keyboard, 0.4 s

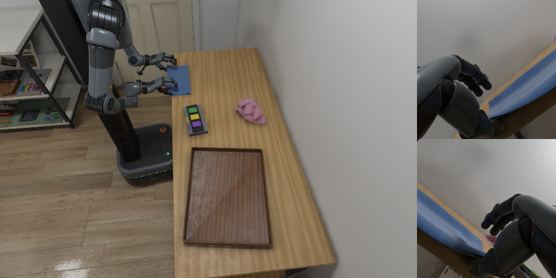R -214 924 1016, 76 64 8, 63 -76 15, 52, tips 17 12 124, 27 81 125, 6 81 125, -13 40 67. L -233 925 1217, 76 64 8, -65 76 1, 52, tips 17 -13 124, 27 -81 125, 6 -81 125, -13 -40 67. Base. Camera 953, -1 81 59, 100 1 0

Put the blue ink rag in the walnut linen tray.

R> r2 x2 thumb 0 2 0 index 0 -2 1 middle 0 -2 0 L> a1 r1 x2 thumb 0 -2 0 index 0 3 0 middle 0 3 0
